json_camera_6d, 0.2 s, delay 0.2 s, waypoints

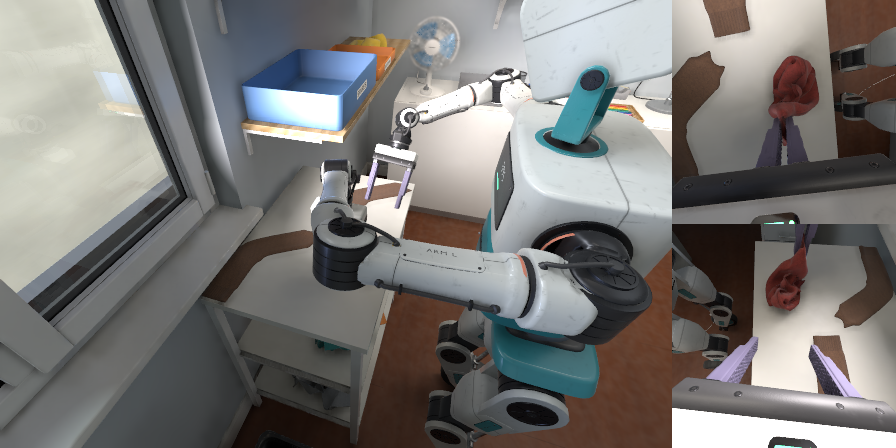R 149 -75 1053, -26 95 17, -87 -31 38, 90. L 14 78 898, 5 73 68, 93 21 -29, 8. Base. Camera 1545, -2 -75 -66
{"right": {"position": [0.149, -0.075, 1.053], "rotation": [-0.413, 0.052, -0.909, -0.873, -0.309, 0.379], "gripper": 0.090}, "left": {"position": [0.014, 0.078, 0.898], "rotation": [0.355, -0.653, 0.669, 0.934, 0.210, -0.290], "gripper": 0.008}, "base": [0.000, 0.000, 0.000]}

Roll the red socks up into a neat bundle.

{"right": {"position": [0.148, -0.075, 1.053], "rotation": [-0.411, 0.050, -0.910, -0.873, -0.308, 0.378], "gripper": 0.090}, "left": {"position": [0.019, 0.073, 0.911], "rotation": [0.356, -0.539, 0.764, 0.934, 0.211, -0.287], "gripper": 0.007}, "base": [0.000, 0.000, 0.000]}
